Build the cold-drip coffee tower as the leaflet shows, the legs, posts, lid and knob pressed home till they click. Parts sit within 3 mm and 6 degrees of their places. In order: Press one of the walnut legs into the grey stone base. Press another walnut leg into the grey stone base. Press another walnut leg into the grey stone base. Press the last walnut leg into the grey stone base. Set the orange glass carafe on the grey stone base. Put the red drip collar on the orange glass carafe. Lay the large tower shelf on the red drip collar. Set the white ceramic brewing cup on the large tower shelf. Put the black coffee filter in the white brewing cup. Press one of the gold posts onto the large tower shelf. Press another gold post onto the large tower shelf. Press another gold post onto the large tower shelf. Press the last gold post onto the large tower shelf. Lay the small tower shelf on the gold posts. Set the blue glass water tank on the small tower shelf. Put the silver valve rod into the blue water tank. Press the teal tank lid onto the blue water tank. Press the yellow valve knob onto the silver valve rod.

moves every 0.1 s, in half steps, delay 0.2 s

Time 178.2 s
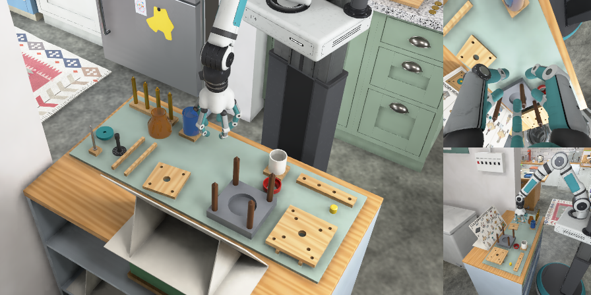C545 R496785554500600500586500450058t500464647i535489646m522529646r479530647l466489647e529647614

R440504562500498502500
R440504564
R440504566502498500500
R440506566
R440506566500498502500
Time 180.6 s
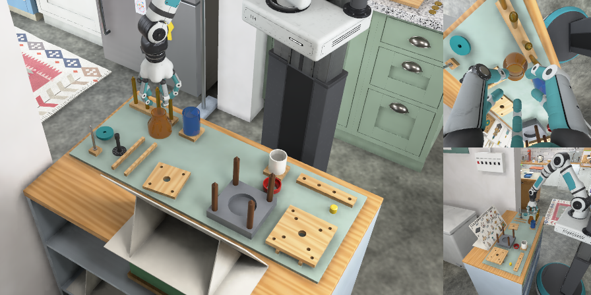C545 R452794596500600500589500453058t500464647i535489646m522529646r479530647l466489647e506651629

R498510502498502498500
R496516502498506496500
R496518502498506496500
R496522502498506496500
R498522502498506496500
R498522504498506498500
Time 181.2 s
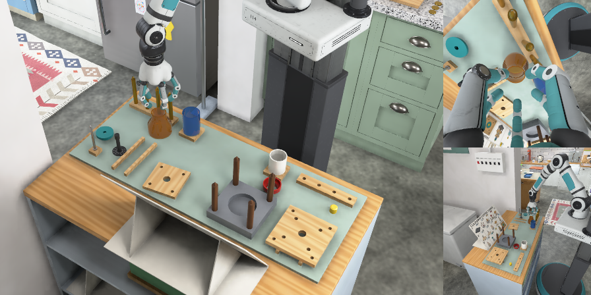C545 R452797596503600499587497451058t500464647i535489646m522529646r479530647l466489647e503653628

R498522504
R500522504
R502520502
R500516500
R500510502
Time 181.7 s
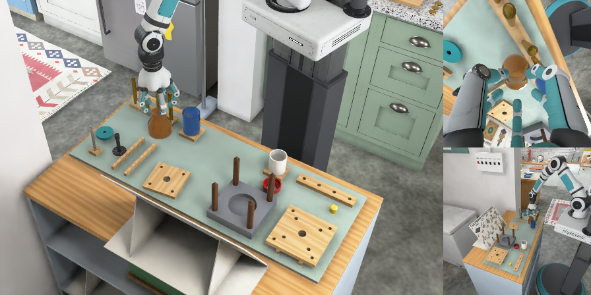C545 R451804596504600498585495448058t500464647i535489646m522529646r479530647l466489647e499658627

R502504502
R502500502
hold
hold
hold
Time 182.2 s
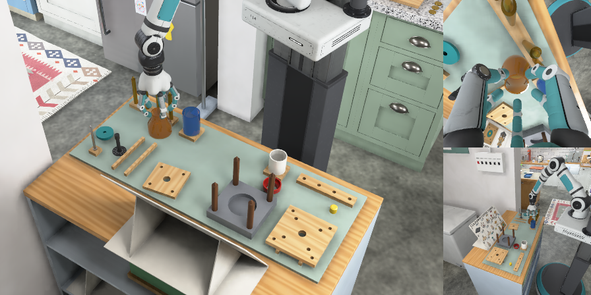C545 R451806596504600498585495448058t500464647i535489646m522529646r479530647l466489647e498659626

R500500502
R500504502
R500508504
R502510504
R502512502
R500512502
R500510502
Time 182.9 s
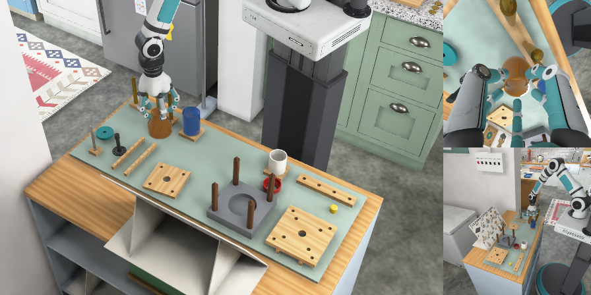C545 R451809596504600498585495448058t500464647i535489646m522529646r479530647l466489647e497660626

R500508502
R502506502
R502504502
R502502502
hold
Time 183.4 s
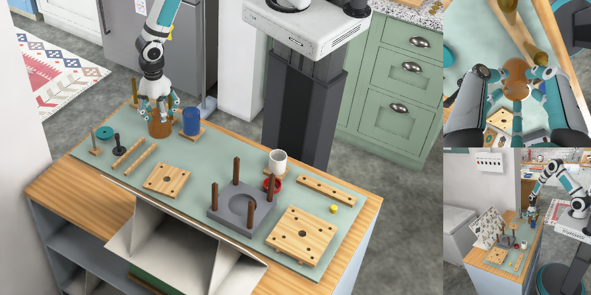C545 R451811596504600498585495448058t500464647i535489646m522529646r479530647l466489647e496662625

hold
Rt500502500i499500500m499499500r501498500l502500500
Rt500505500i496501500m497497500r503495500l505501500
Rt500505500l505502500
Rt500505500i496501500m497496500r503495500l505502500
Rt500505500i496501500m497496500r503495500l506502500
Rt500505500i496501500m497496500r500500499l501500499
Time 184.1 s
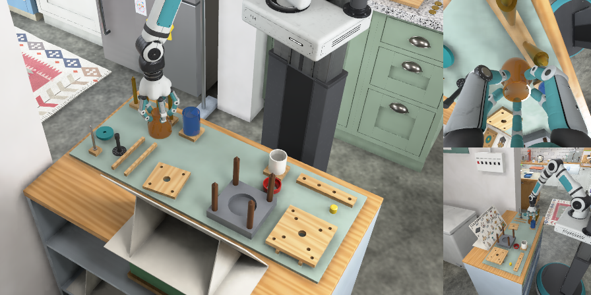C545 R451812596504600498585495448050t500468647i532490646m520527646r481527647l469490647e495663625

Rt500500499i496501500m500500501r500500499l500500499
Rt500500499i496501500m500500499
Rt500503499i499500500m498498499r501498499l503501499
Rt500508498i494502497m494492496r506492497l510503497
Rt500513495i487504493m490486493r510486493l516505493
Rt500515494i483506491m488483491r512483491l519506491
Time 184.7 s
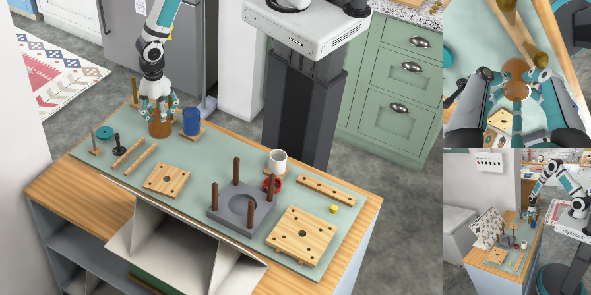C545 R451812596504600498585495448047t500470647i528491647m518525647r481526647l470490647e495663625

Rt500514494i484505492r511484492
R500498502
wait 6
R502496502
R502492502
R502490502
R502488502
R502488502
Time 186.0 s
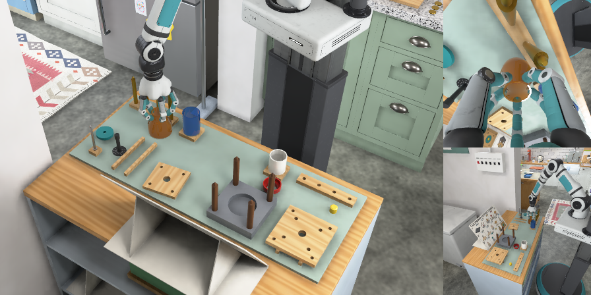C545 R451811596504600498585495448043t500472646i527491646m517524646r482525646l472491646e496662625

R500490502
R500490502
hold
hold
hold
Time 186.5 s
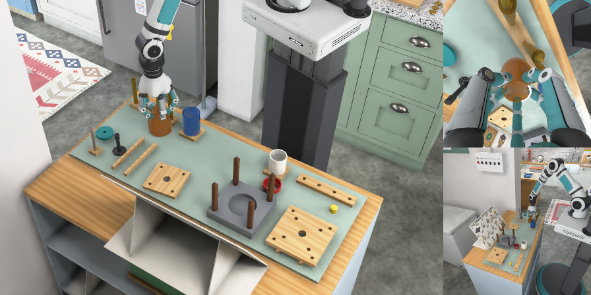C545 R451809596504600498585495448043t500472646i527491646m517524646r482525646l472491646e497661625

R500480500
R500460500
R500442502
R502432502
R500430502
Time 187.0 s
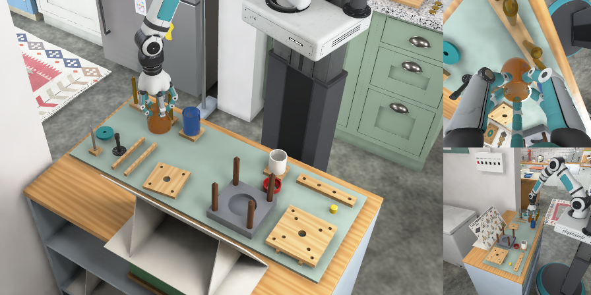C545 R451805596504600498585495448043t500472646i527491646m517524646r482525646l472491646e499658626

R498432502
R502432498
R507432490
R522446471500500498500
R533462456
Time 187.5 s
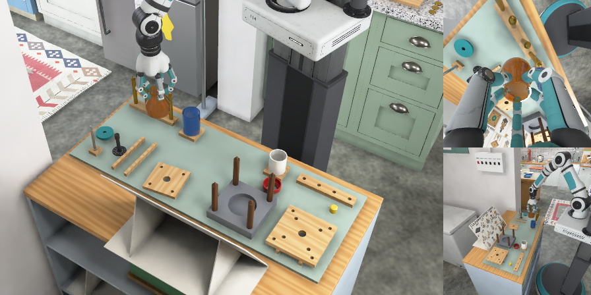C545 R451787596504600498585495447043t500472646i527491646m517524646r482525646l472491646e508649632

R541476447
R543480445
R545484447
R543484449
R543482449500502500500
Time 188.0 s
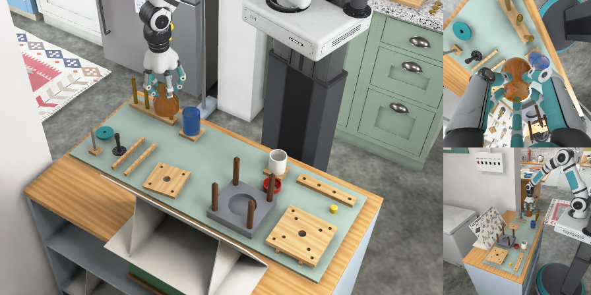C545 R459777584504600498585495447043t500472646i527491646m517524646r482525646l472491646e516645630

R543482447
R541482446
R539480448
R541480449
R543482449
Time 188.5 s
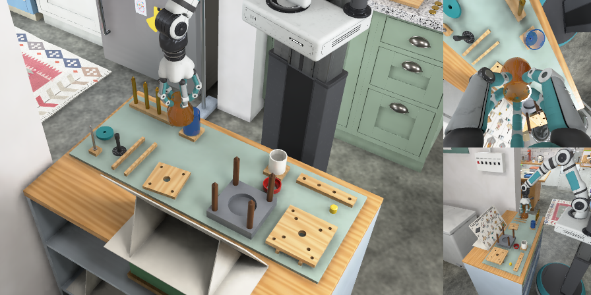C545 R471773569504600498584496447043t500472646i527491646m517524646r482525646l472491646e522643625

R543484447
R541486446
R543490447
R543496449
R543498449
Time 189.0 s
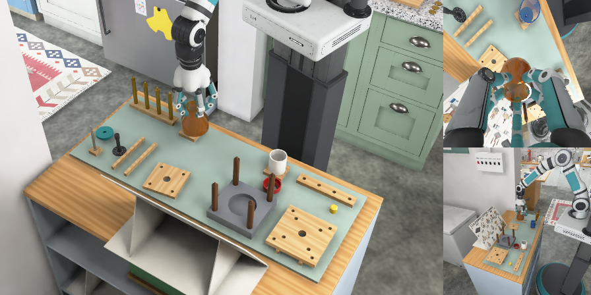C545 R483769554504600498584496447043t500472646i527491646m517524646r482525646l472491646e527644620

R541498447
R541496447
R543496447
R543496447
R543496447
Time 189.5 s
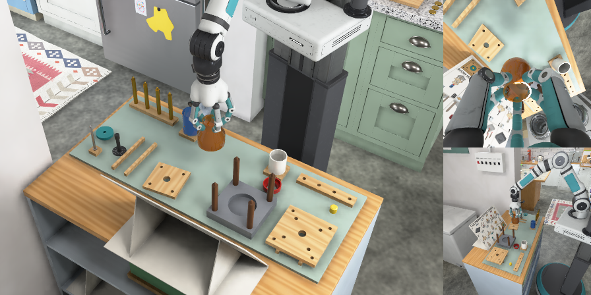C545 R495769539504600498584496447043t500472646i527491646m517524646r482525646l472491646e531647613

R541496447
R541500447
R541500446
R543500447
R539508452498502500500
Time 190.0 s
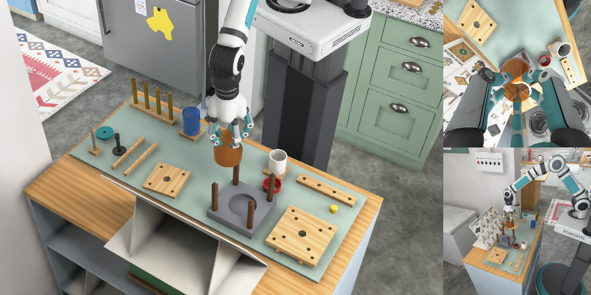C545 R506769524504600498584496447043t500472646i527491646m517524646r482525646l472491646e534651605

R534522458
R521544477
R510562493
R502568502
R500566502
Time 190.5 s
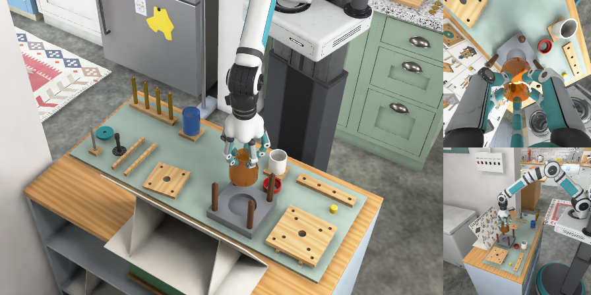C545 R516775511504600498584496446043t500472646i527491646m517524646r482525646l472491646e537658596

R500566502
R502564502
R502550502
R500532504
R498512504
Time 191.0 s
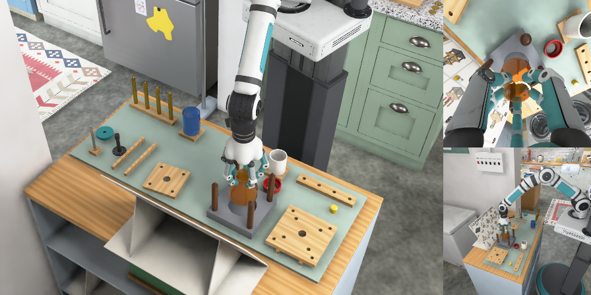C545 R516794511504600498584495446043t500472646i527491646m517524646r482525646l472491646e535667589

R498502504
hold
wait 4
R500494504
hold
hold
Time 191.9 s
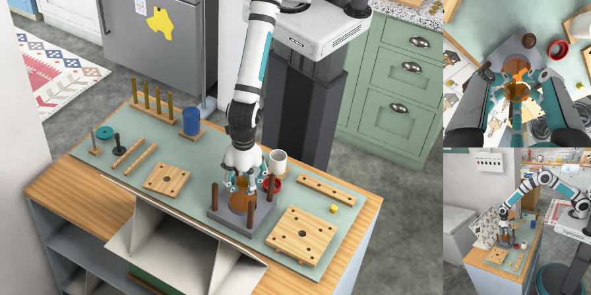C545 R516799511504600498584495446043t500472646i527491646m517524646r482525646l472491646e535670587

hold
R500500504
R500504506
R500504506
R500504506
R502504506
